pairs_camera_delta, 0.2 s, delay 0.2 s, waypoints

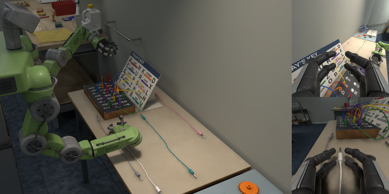R -166 170 1786, -41 -9 91, 90 -21 39, 21, tips 18 -19 146, 18 19 146, -18 19 146, -18 -19 146. L -199 -281 1994, 83 51 -23, -48 43 -77, 22, tips 18 19 146, 18 -19 147, -18 -19 146, -18 18 147. Base. Camera 1051, 1 -87 -49

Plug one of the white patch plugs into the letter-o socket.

R: position x=+0 y=+2 z=+1 rotation rx=-0.3 ry=-0.5 rz=-0.4 grip=-6 thumb thumb_x=+0 thumb_y=+5 thumb_z=+0 index index_x=+0 index_y=-4 index_z=+0 middle middle_x=+0 middle_y=-5 middle_z=+0 ring ring_x=+0 ring_y=+5 ring_z=+0 | L: position x=+0 y=+0 z=+0 grip=-1 thumb thumb_x=+0 thumb_y=+0 thumb_z=+0 index index_x=+0 index_y=+0 index_z=+0 middle middle_x=+0 middle_y=-1 middle_z=+0 ring ring_x=+0 ring_y=+0 ring_z=+0 | base forward=+0 left=-1 turn_left=+0.0
